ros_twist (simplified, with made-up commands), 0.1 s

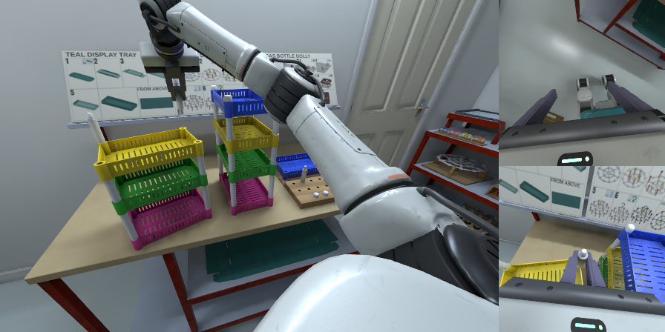R 695 -404 433, 60 -36 -72, -51 -86 0, 18. L 281 117 232, 0 0 -100, 0 -100 0, 128. Base. Head -51 30. Camera 128 -70 529, 55 -67 -50, -77 -63 0

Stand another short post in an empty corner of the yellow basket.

right_twist: {linear: {x: 0.083, y: -0.031, z: -0.118}, angular: {x: 0.03, y: -0.07, z: -0.21}}
right_gripper: {position: 0.000}
left_twist: {linear: {x: 0.000, y: 0.000, z: 0.000}, angular: {x: 0.00, y: 0.00, z: 0.00}}
left_gripper: {position: 0.128}
cmd_vel: {linear: {x: 0.000, y: 0.000}, angular: {z: 0.00}}
head: {pan: 0.00, tilt: 0.00}
